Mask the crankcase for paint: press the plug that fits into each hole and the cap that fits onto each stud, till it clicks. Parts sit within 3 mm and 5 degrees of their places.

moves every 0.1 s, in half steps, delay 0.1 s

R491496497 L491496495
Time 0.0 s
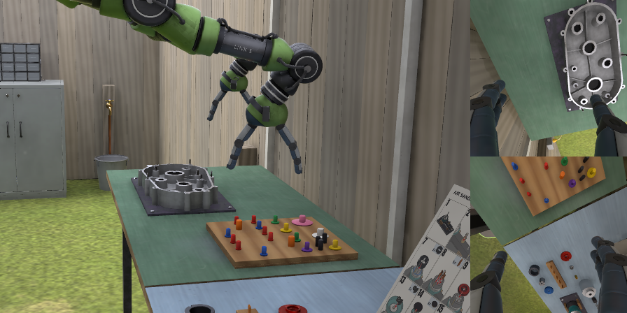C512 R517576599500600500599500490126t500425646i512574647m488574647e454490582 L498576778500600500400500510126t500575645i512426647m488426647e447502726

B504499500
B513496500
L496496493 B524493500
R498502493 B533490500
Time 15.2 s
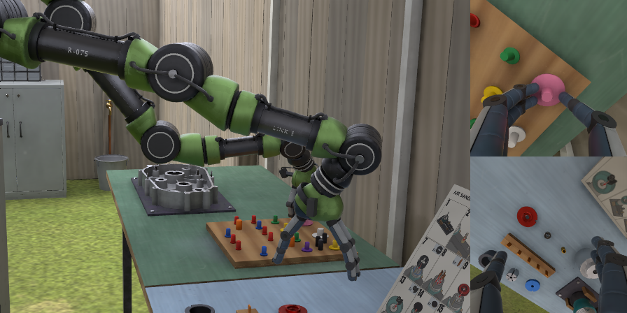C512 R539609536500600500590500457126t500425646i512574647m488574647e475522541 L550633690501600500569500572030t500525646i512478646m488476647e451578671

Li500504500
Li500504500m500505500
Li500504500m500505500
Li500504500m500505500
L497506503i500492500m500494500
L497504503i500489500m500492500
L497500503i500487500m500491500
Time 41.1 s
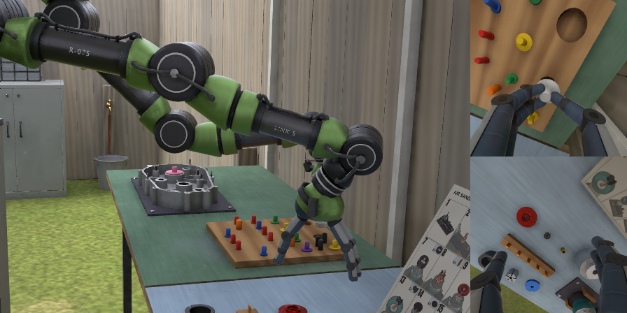C512 R539609536500600500590500457126t500425646i512574647m488574647e475522541 L559621664493600497582507556005t500510644i512486646m488490646e461569662

L421446569500476503500
L409462582500472503500
L405474589500472503500
L402484595500472503500
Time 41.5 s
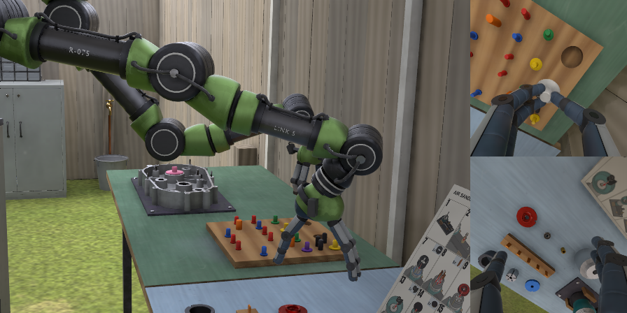C512 R539609536500600500590500457126t500425646i512574647m488574647e475522541 L548611674494600496575507565005t500510644i512486646m488490646e454576665

L402488595500472503500
L404494596500470503500
L407498596500470503500
L407500599501470501500
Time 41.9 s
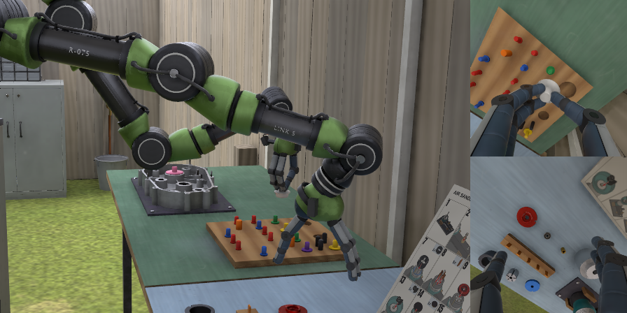C512 R539609536500600500590500457126t500425646i512574647m488574647e475522541 L533609689494600494564508577005t500510644i512487646m488490646e444583671

L405498598501470501500
L402498595501470501500
L400498592500470503500
L398498591500470503500
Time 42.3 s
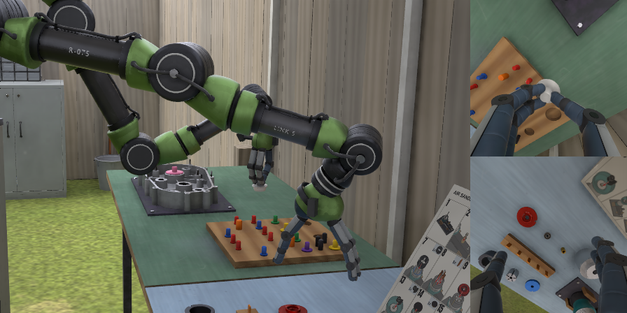C512 R539609536500600500590500457126t500425646i512574647m488574647e475522541 L518609705495600494550508586005t500510644i512487646m488490646e435588675

L400496592500472503500
L400494592503472503500
L400492592503472503500
L401494591501470501500
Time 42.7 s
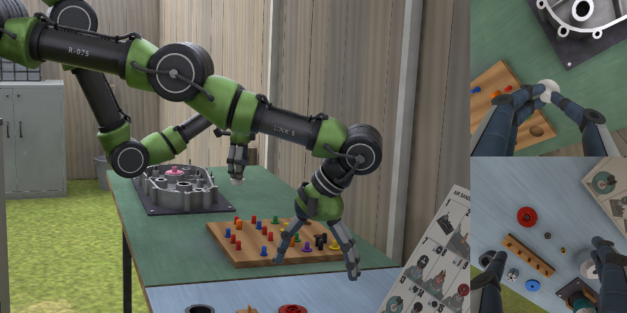C512 R539609536500600500590500457126t500425646i512574647m488574647e475522541 L502609720495600493535509593005t500510644i512487646m488490646e426591679

L402498592500470503500
L405502595500470503500
L407506596501470501500
L407508593501470501500
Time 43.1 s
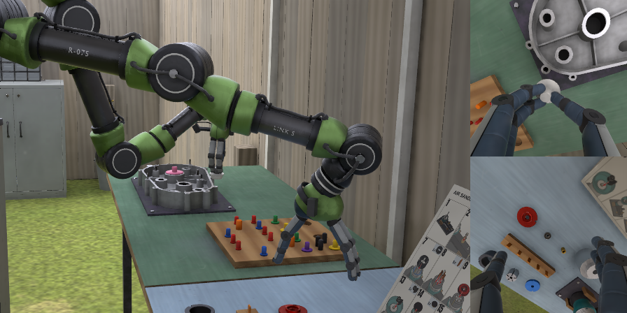C512 R539609536500600500590500457126t500425646i512574647m488574647e475522541 L486609735495600492519509598004t500510644i512487646m488490646e420592682

L407510588501472501500
L409512579501474501500
L417514570501476501500
L430518557501480501500
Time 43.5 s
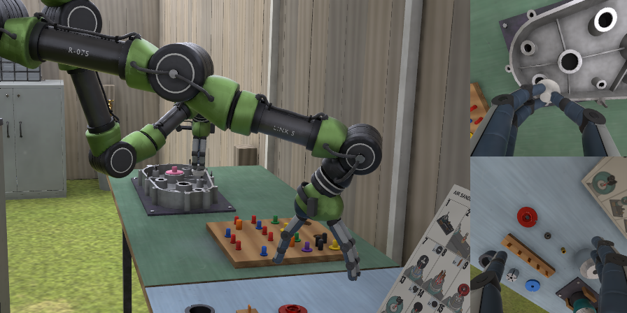C512 R539609536500600499590500457126t500425646i512574647m488574647e475522541 L471611750496600491503509600004t500510644i512487646m488490646e416593685

L446522546501484501500
L464526527501490501500
L481528512
L492522503
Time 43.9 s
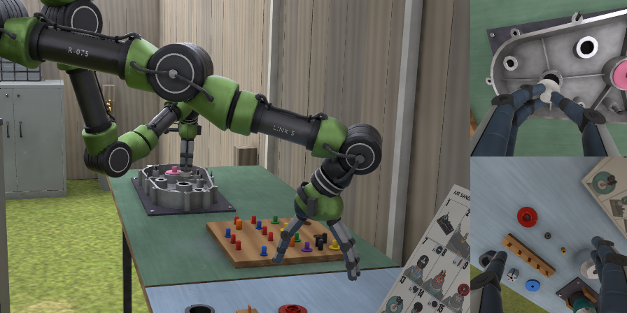C512 R539609536500600499590500457126t500425646i512574647m488574647e475522541 L462614758497600491493509599004t500510644i512487646m488490646e413593687

L496516502
L497508500
hold
hold
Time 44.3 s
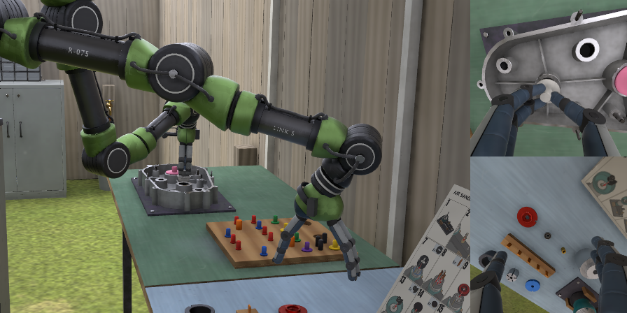C512 R539609536500600499590500457126t500425646i512574647m488574647e475522541 L461618759496600491492508599004t500510644i512487646m488490646e412593686

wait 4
L498498496
hold
hold
L499498499
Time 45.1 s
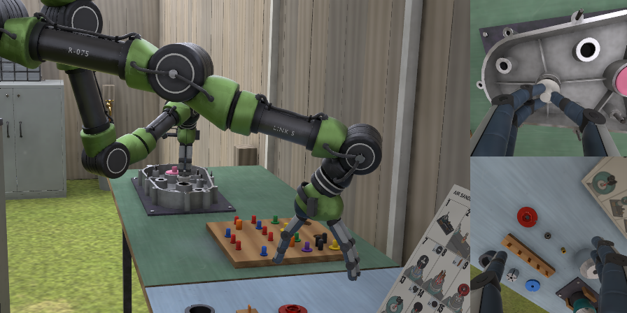C512 R539609536500600499590500457126t500425646i512574647m488574647e475522542 L461618759496600492492508599004t500510644i512487646m488490646e412593686

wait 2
L497500500500500494500
L496500499500500492500
L494504497500500489500t500478488i500522489m500522489
L494506497500500489500
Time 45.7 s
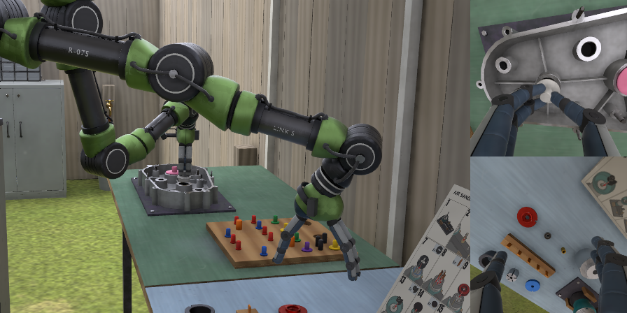C512 R539609536500600499590500457126t500425646i512574647m488574647e475522542 L461618759499600492492508599004t500510644i512487646m488490646e411593685

L494508497500500492500
L496508499
L496510499
L497512500
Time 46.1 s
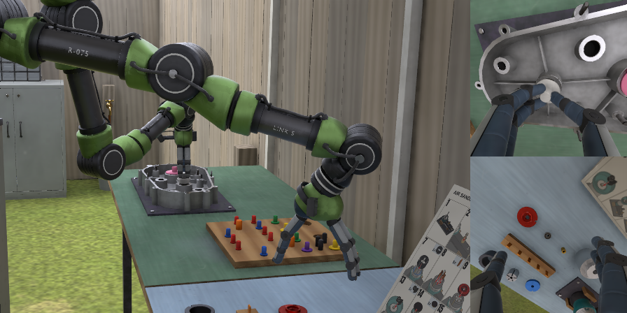C512 R539609536500600499590500457126t500425646i512574647m488574647e475522542 L460619759503600491492509599004t500510644i512487646m488490646e409594684

L497512500
L499508499
L499506499
L497506497
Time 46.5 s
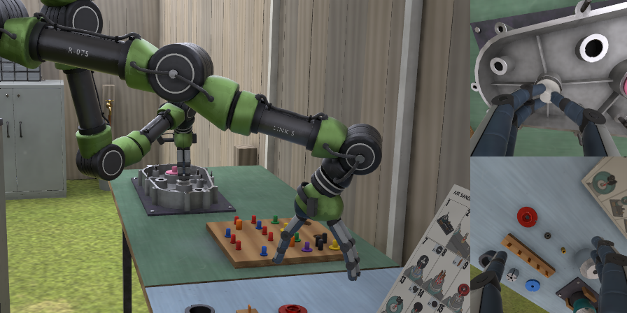C512 R539609536500600499590500457126t500425646i512574647m488574647e475522541 L460621759504600491492509599004t500510644i512487646m488490646e409594683

hold
hold
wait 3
L499500499
L499504499
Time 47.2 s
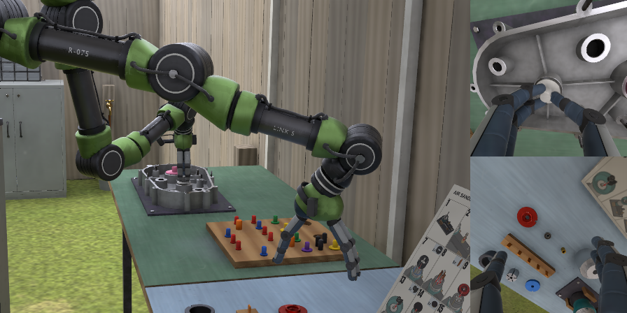C512 R539609536500600499590500457126t500425646i512574647m488574647e475522542 L460622759504600491492509599004t500510644i512487646m488490646e408594683

L497506500
L496506499
L496508499
L496512499
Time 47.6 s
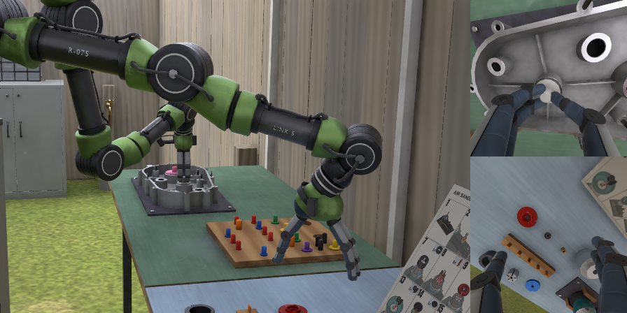C512 R539609536500600499590500457126t500425646i512574647m488574647e475522542 L460623759504600491492509599004t500510644i512487646m488490646e408594683

L494514500
L494516500
hold
hold
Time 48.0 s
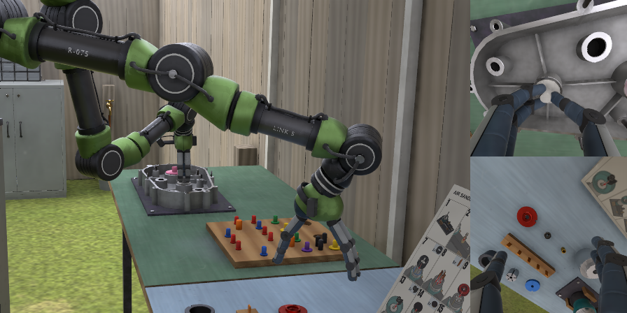C512 R539609536500600500590500457126t500425646i512574647m488574647e475522541 L461623759504600492493509599004t500510644i512487645m488490646e408594683

hold
L496510502
L496506502t500477486i500520491m500521489
L496504499
L496500499
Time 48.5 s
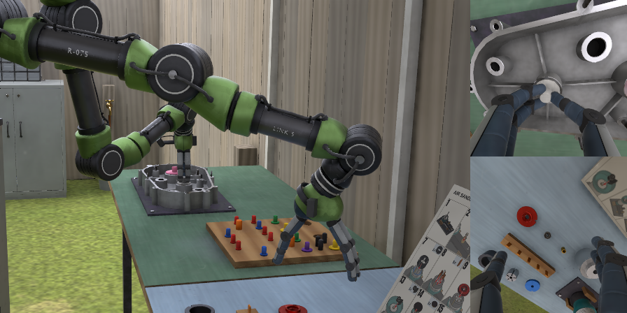C512 R539609536500600500590500457126t500425646i512574647m488574647e475522541 L461623759504600491493509599004t500510644i512487645m488490646e409594683

L494496497
L494492497
hold
L493492499
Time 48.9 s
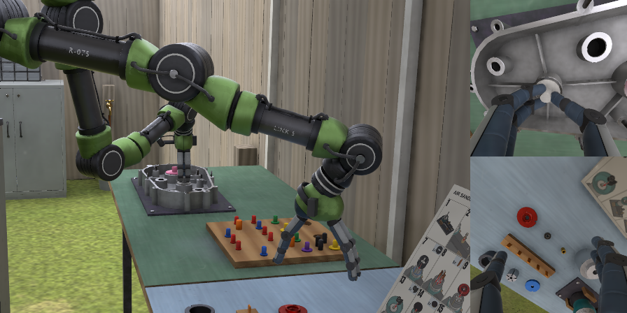C512 R539609536500600499590500457126t500425646i512574647m488574647e475522542 L461623759503600491492509599004t500510644i512487645m488490646e408594683

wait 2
Lt500487494i500510496m500511495
Lt500499500i500501500m500501500
Lt500501500i500499500m500499500
Lt500502500i500498500m500498500
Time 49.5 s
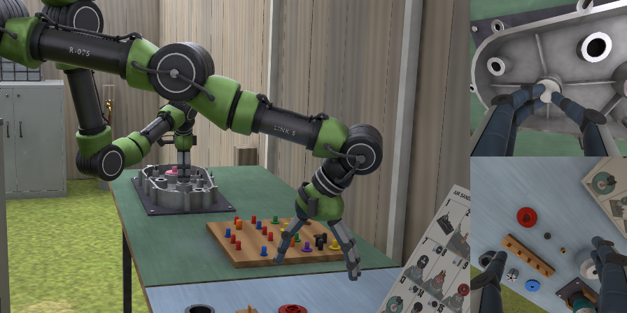C512 R539609536500600499590500457126t500425646i512574647m488574647e475522541 L461623759504600491492509599007t500511644i512486646m488489647e408594683

Lt500503499i500497499m500497499
Lt500509500i500492500m500490499
Lt500511501i500490500m500488499
Li500493501m500488500
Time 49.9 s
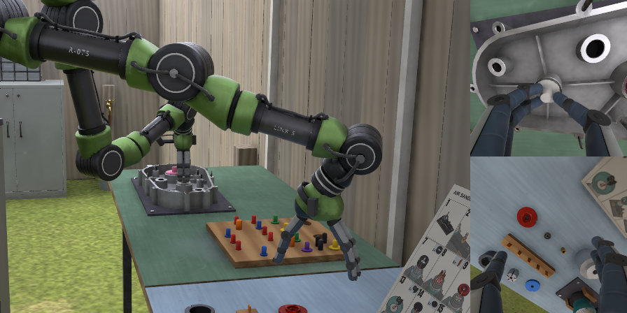C512 R539609536500600499590500457126t500425646i512574647m488574647e475522541 L460622759503600491492509599018t500517644i512481646m488483646e408594683

L499498499i500498500m500495500
Li500500501m500500501
hold
Lm500502500
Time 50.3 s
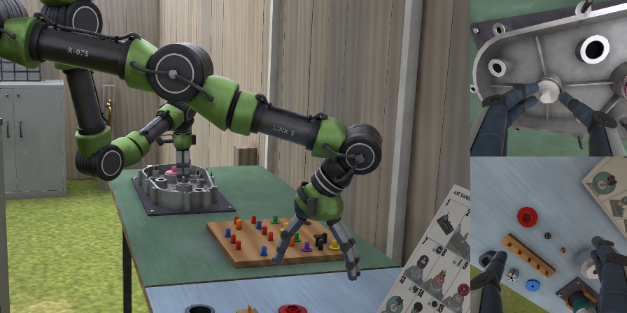C512 R539609536500600499590500457126t500425646i512574647m488574647e475522542 L460622759503600491492509599031t500524645i512477646m488476647e408594683

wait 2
L499492499
L499484499
L499472499
L500462497
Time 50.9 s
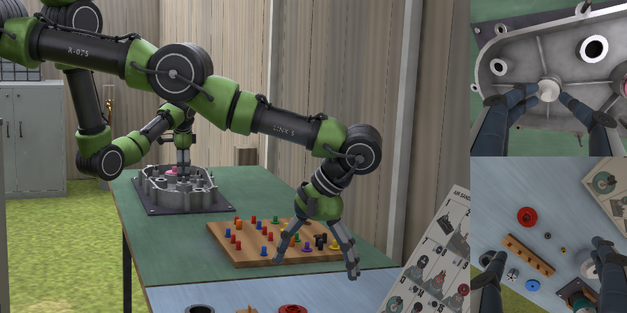C512 R539609536500600499590500457126t500425646i512574647m488574647e475522541 L460621759503600491492509599030t500524645i512477647m488477646e409594683

L509456487501504499500
L525456474501508499500
L544466451500514500500
L561476429500520500500
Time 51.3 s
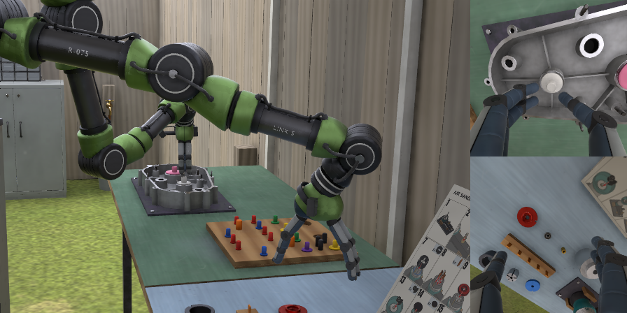C512 R539609536500600499590500457126t500425646i512574647m488574647e475522541 L462614756504600492495508600030t500524645i512477647m488477646e410594684

L577484413500526500500
L585488401500530500500
L589492394500532500500
L590494390500532500500i500501499
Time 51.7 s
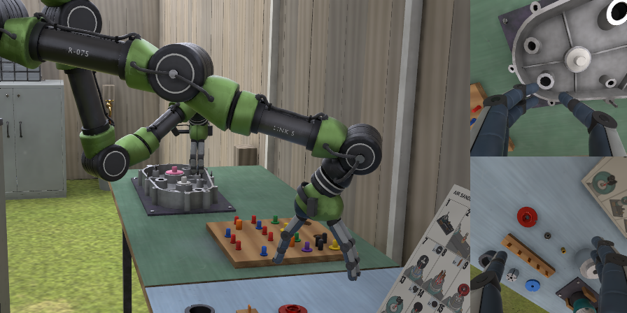C512 R539609536500600499590500457126t500425646i512574647m488574647e475522542 L475612743502600492509508599030t500524645i512477647m488477646e412594681

L590496390500532500500
L590498392500530500500
L589498394500530500500
L591500394500532500500
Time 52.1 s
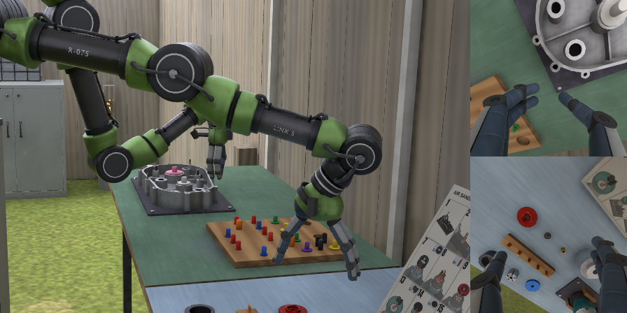C512 R539609536500600499590500457126t500425646i512574647m488574647e475522542 L490612725500600492527507596029t500524645i512478646m488477646e416594678

L593498392500532500500t500497500i500502500m500503500
L594496394500532500500t500501500i500499500m500499500
L591494394500532500500t500497500i500502500m500502500
L592494397500532500500t500500501i500499500m500501500
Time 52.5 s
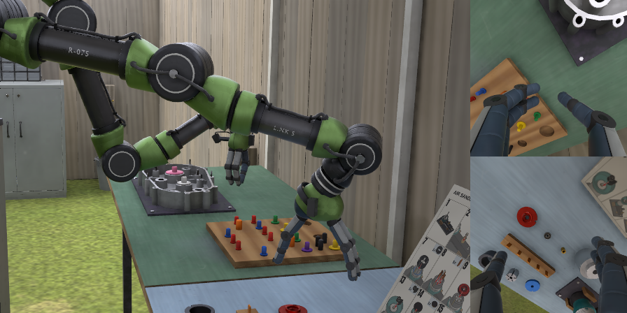C512 R539609536500600499590500457126t500425646i512574647m488574647e475522542 L506612708498600493543507590028t500523645i512478646m488478646e423592675

L593500395500532500500m500500501
L594506397500530500500t500501500m500499500
L593510395500530500500m500499500
L589510397500530500500
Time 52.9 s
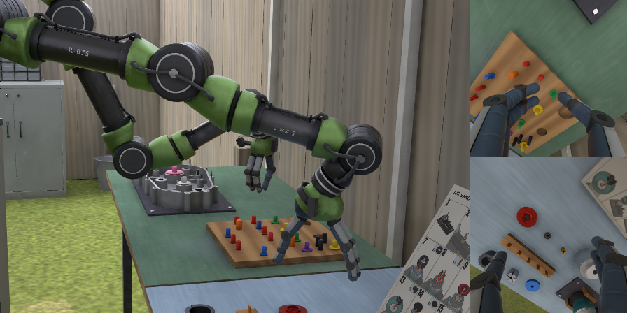C512 R539609536500600499590500457126t500425646i512574647m488574647e475522542 L521612691495600494558507581028t500523646i512478646m488478647e433589671

L581520406500528500500
L572532420499526499500
L555546445499520499500
L536552465
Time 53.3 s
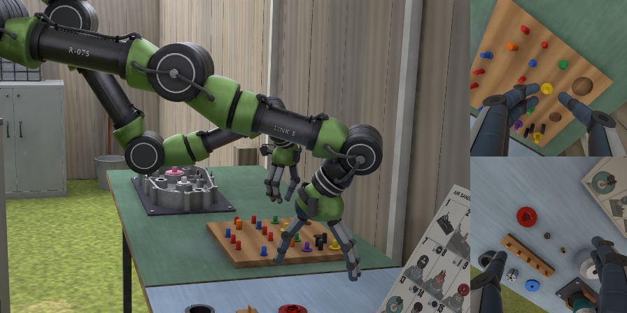C512 R539609536500600499590500457126t500425646i512574647m488574647e475522541 L535616676494600495570508571028t500523645i512478646m488478647e442584667

L516548483
L504542490
L498530496
L496520499
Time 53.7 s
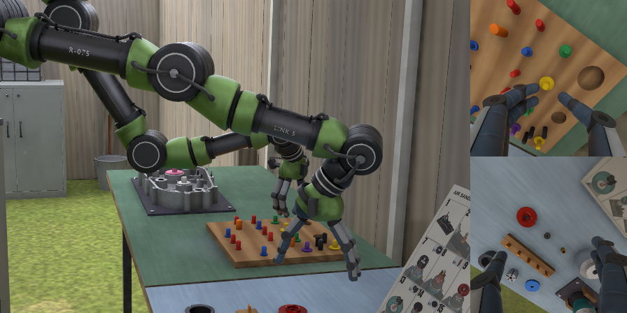C512 R539609536500600499590500457126t500425646i512574647m488574647e475522541 L538624673494600495573508568028t500523645i512478646m488478647e444583665

L496512499500502500500
hold
hold
hold
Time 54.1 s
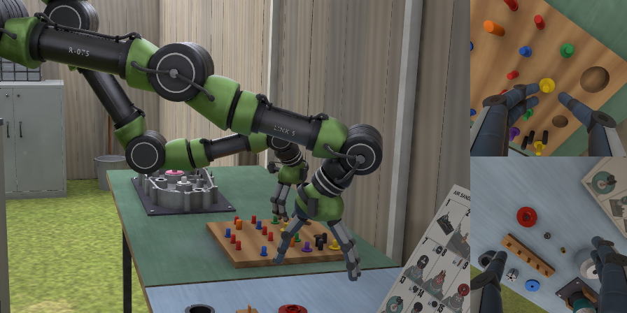C512 R539609536500600500590500457126t500425646i512574647m488574647e475522541 L538626672494600495573508567028t500523645i512478646m488478647e443584665

hold
hold
hold
L497498503
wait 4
L497502500
L494506500
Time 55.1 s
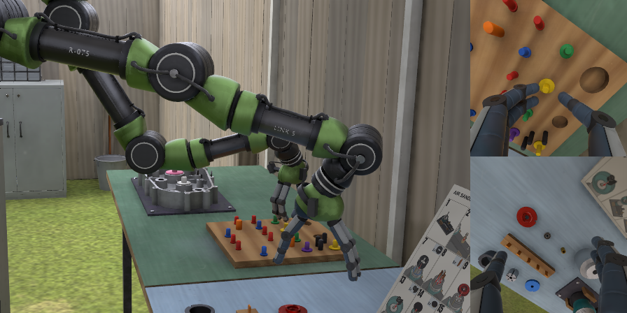C512 R539609536500600499590500457126t500425646i512574647m488574647e475522541 L538626673494600495573508567028t500523645i512478646m488478647e443584665

L494512500500498500500
L494516500
L497520500
L499520499
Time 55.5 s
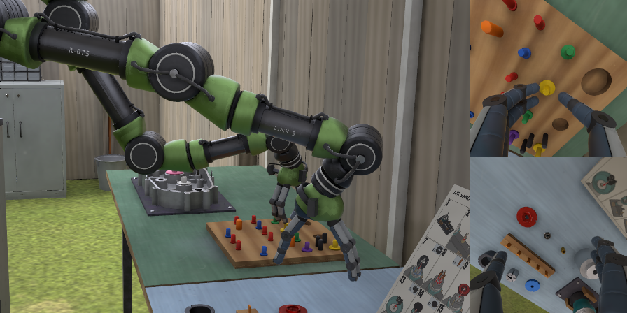C512 R539609536500600499590500457126t500425646i512574647m488574647e475522541 L537628673494600495573508568028t500523645i512478646m488478647e442584665

L499518499
L499516499
hold
L497506500
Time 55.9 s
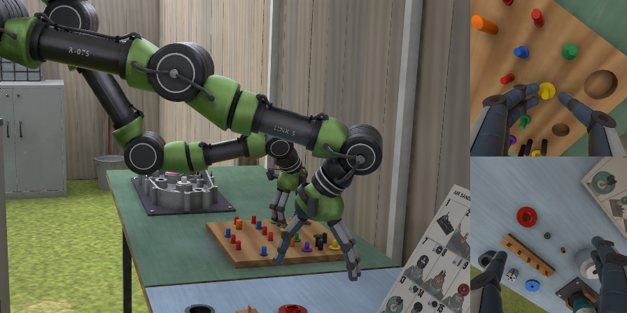C512 R539609536500600499590500457126t500425646i512574647m488574647e475522541 L537631673494600495573508568028t500523645i512478646m488478647e442584665

hold
L497502500
hold
hold
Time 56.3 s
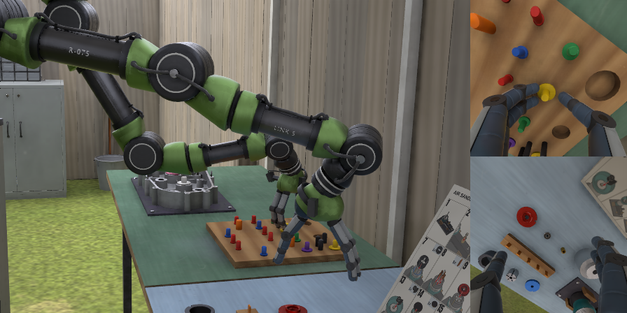C512 R539609536500600499590500457126t500425646i512574647m488574647e475522541 L537632673494600495573508568028t500523645i512478646m488478647e442585665

hold
Lt500496500i500503500m500504500
Li500504500m500505500
Lt500496500
Lt500495500i500504500m500505500
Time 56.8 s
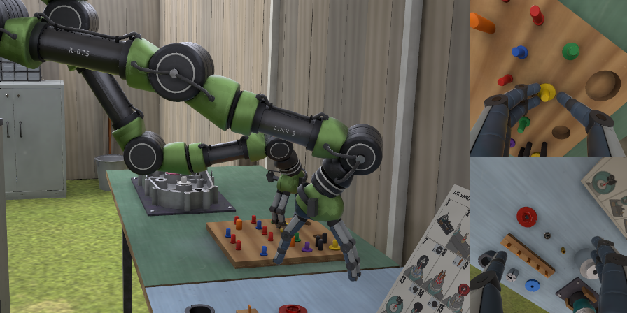C512 R539609536500600499590500457126t500425646i512574647m488574647e475522541 L537632673494600495573508568022t500520645i512480646m488481647e442585665

Li500504500m500505500
Lt500496500m500505500
Lt500495500i500504500m500505500
Li500504500m500505500
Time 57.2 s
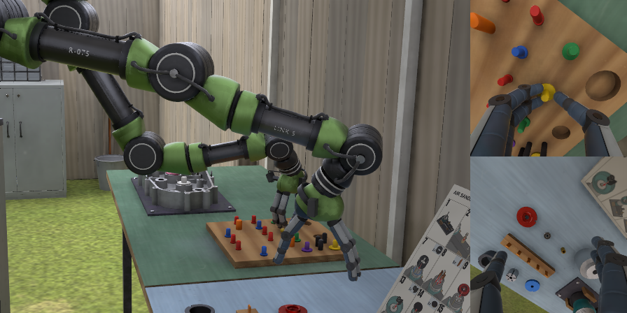C512 R539609536500600499590500457126t500425646i512574647m488574647e475522541 L537632673494600495573508568013t500516645i512484646m488486647e442585665

Lt500496500m500505500
Lt500495500i500504500m500501499
Li500504500m500500499
Lt500498500
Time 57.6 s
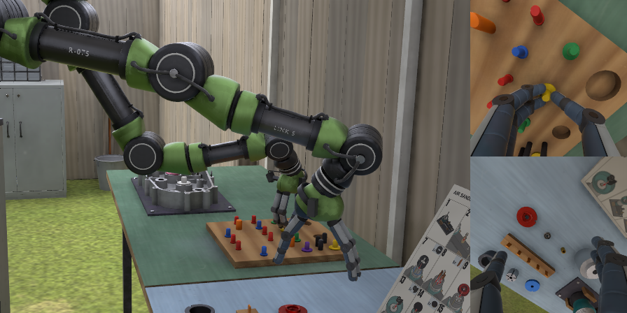C512 R539609536500600500590500457126t500425646i512574647m488574647e475522541 L537632672494600495573508568005t500511646i512488646m488489647e442585665

Lt500496498i500502499m500504499
Lt500486492i500510495m500513495
Lt500480489i500514493m500517493
Lt500482490m500515493
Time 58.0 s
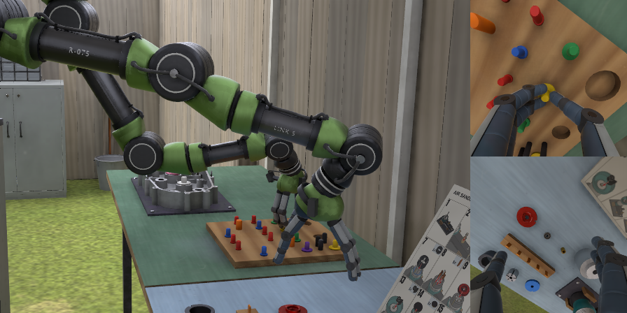C512 R539609536500600499590500457126t500425646i512574647m488574647e475522541 L537632673494600495573508568000t500508644i512490645m488491646e442585665

Lt500484492i500512495
Lm500511495
Li500513495m500512495
L497494500t500484491i500513494m500512494
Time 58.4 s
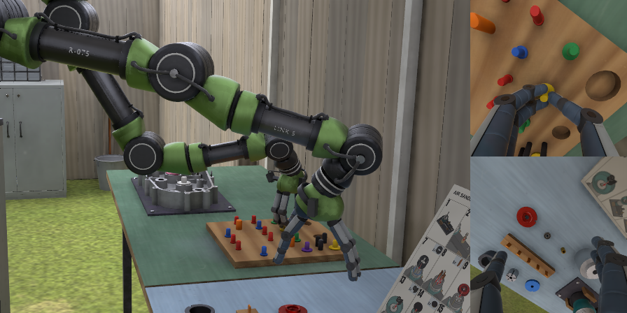C512 R539609536500600499590500457126t500425646i512574647m488574647e475522541 L537632673494600495573508568000t500506643i512490645m488493645e442585665

L499488499i500514494
L497478500t500483491m500513494
L497466500i500515493
L496454502t500482490m500513493
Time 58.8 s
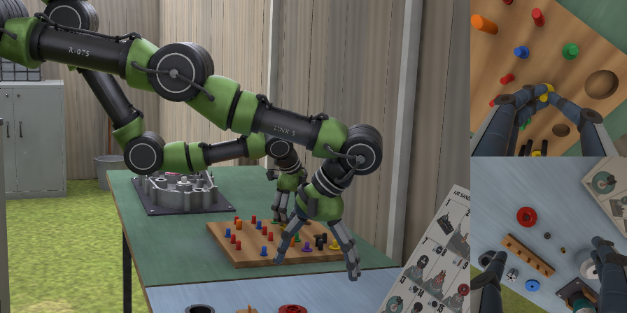C512 R539609536500600499590500457126t500425646i512574647m488574647e475522541 L537631672494600495573508568000t500505643i512490645m488495644e442585665

L496442504i500516493m500512494
L489430514500496500500t500482489i500517492
L476422532500492500500t500482489
L455424554500484500500t500481489i500518492m500511494
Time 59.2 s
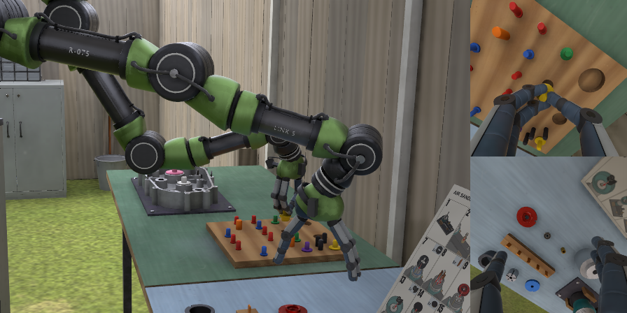C512 R539609536500600500590500457126t500425646i512574647m488574647e475522541 L537621674494600495572508569000t500505642i512490646m488498643e442584665

L433434571499478499500
L418450585500474497500t500480488i500520491m500513494
L409466591500472497500
L408478592501470499500
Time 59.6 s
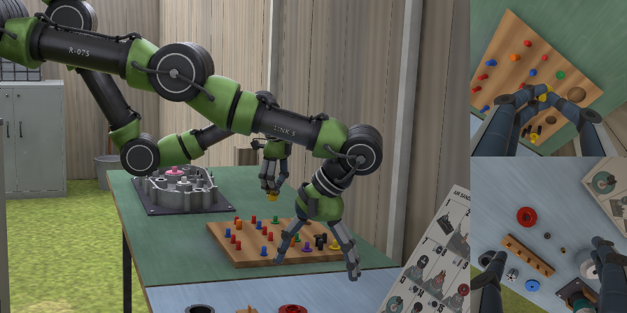C512 R539609536500600500590500457126t500425646i512574647m488574647e475522541 L526611685496600494564507577000t500503642i512492645m488498643e438586669

L408486592500470500500t500482489m500513493
L407492593500468500500t500482489m500514493
L404494596499468499500
L403498598500468497500
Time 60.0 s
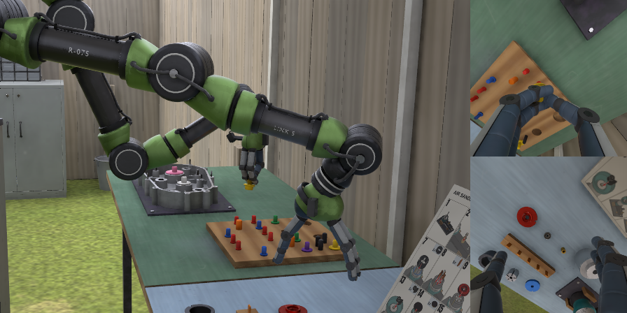C512 R539609536500600500590500457126t500425646i512574647m488574647e475522541 L512609700498600493550507587000t500500641i512499643m488498644e429590673

L403500598500470497500
L404500596501470499500
L404498596500470500500m500515492
L404498596500470500500t500486491i500510495m500513493
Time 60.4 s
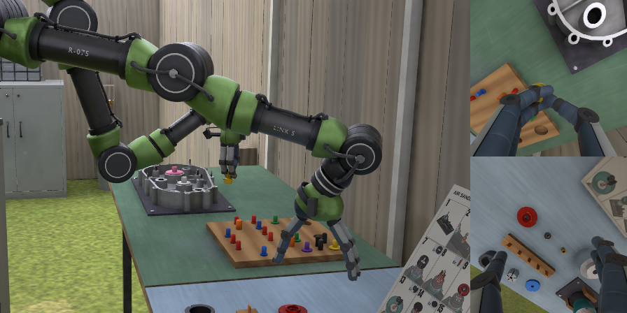C512 R539609536500600500590500457126t500425646i512574647m488574647e475522541 L496609716502600493534506594000t500499640i512499642m488498644e420593675

L401498596500470497500t500485491m500514493
L401500596500468497500t500484490i500511494m500515492
L401502596501468499500
L402502595501468499500
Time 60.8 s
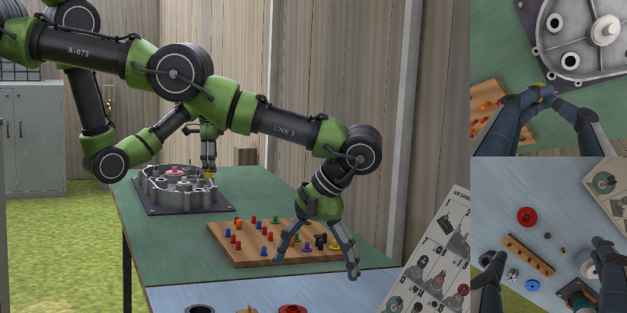C512 R539609536500600500590500457126t500425646i512574647m488574647e475522541 L481609732504600492517507598000t500499641i512499642m488498644e413594677

L402500595501470499500
L404498594501470499500
L402500595501470499500
L402502595501470499500
